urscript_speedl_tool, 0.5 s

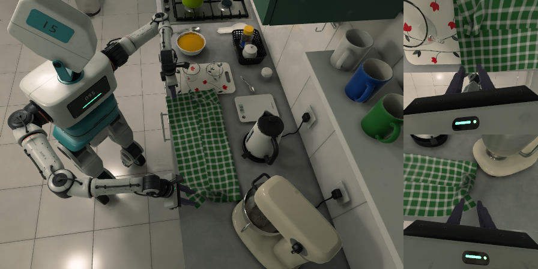R 25 1160 359, 59 80 7, 11 0 -99, 39. L -88 1157 924, 7 100 4, 27 2 -96, 39. Camera 1237, 5 86 50, 100 -5 0

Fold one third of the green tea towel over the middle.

speedl(in_tool([-0.024, 0.009, -0.010, 0.03, -0.02, -0.06]), a=5) # right
rq_move(178) # right
speedl(in_tool([-0.031, -0.006, 0.005, -0.05, -0.23, 0.09]), a=5) # left
rq_move(178) # left
